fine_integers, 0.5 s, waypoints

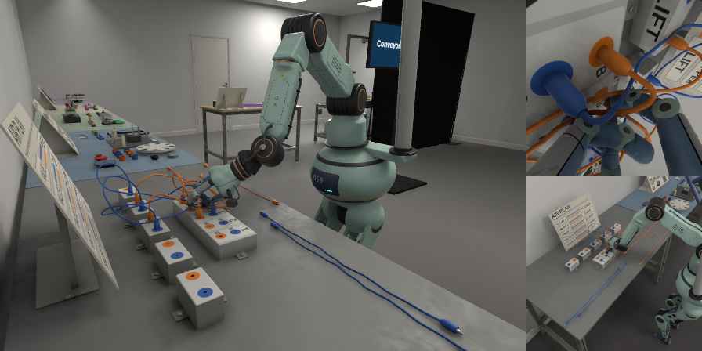R 622 62 64, 68 -46 -57, 46 -33 82, 17, tips 0 28 103, 10 -2 142, -10 -1 142. Base. Camera 904 837 390, -53 -80 -30, -83 55 1
62166,6184,6419,19808,10266,5545,1660,0,2808,10268,1033,-178,14169,-1031,-88,14196,0,0,0

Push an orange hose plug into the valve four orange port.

62151,6232,6048,19812,10258,5555,1438,0,2852,10202,-782,-291,13130,788,-332,13126,22,33,0
